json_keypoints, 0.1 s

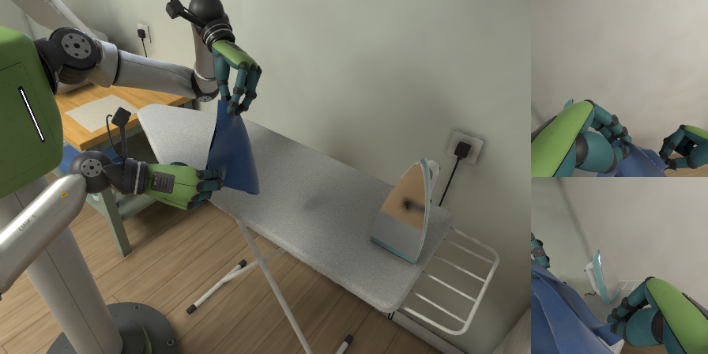R 512 180 1112, 11 84 -53, 98 -1 18, 0, tips 14 42 125, 24 49 125, 6 48 125, -10 43 56, -22 42 51. L 498 264 1224, 22 -50 -84, -97 -1 -24, 0, tips 15 -41 124, 25 -51 124, 5 -52 124, -10 -43 56, -22 -42 51. Camera 916 -253 1590, -43 65 -63, 83 55 0
{"right": {"points": [498.7, 79.2, 1175.7, 502.2, 180.0, 1109.9, 521.9, 179.7, 1113.6], "thumb": [13.6, 42.2, 124.5], "index": [23.6, 48.8, 125.2], "middle": [5.8, 48.4, 125.2], "ring": [-10.0, 43.1, 56.0], "little": [-22.0, 42.0, 51.0]}, "left": {"points": [471.8, 323.2, 1324.7, 488.0, 263.7, 1221.3, 507.4, 263.8, 1226.2], "thumb": [15.3, -41.0, 123.8], "index": [24.7, -51.1, 124.4], "middle": [4.5, -51.8, 124.4], "ring": [-10.0, -42.7, 56.1], "little": [-21.9, -41.9, 50.7]}}

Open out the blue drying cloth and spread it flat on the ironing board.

{"right": {"points": [508.9, 74.8, 1186.9, 506.4, 173.1, 1117.3, 525.3, 175.8, 1123.4], "thumb": [19.2, 73.7, 108.2], "index": [18.3, 31.8, 117.3], "middle": [4.5, 33.6, 116.1], "ring": [-10.2, 43.3, 55.9], "little": [-21.6, 42.0, 51.0]}, "left": {"points": [459.2, 309.5, 1332.8, 476.3, 256.9, 1225.8, 496.0, 257.1, 1230.8], "thumb": [18.8, -70.2, 109.1], "index": [21.0, -40.3, 119.2], "middle": [5.2, -38.5, 117.2], "ring": [-10.1, -42.9, 56.0], "little": [-21.5, -41.9, 50.6]}}
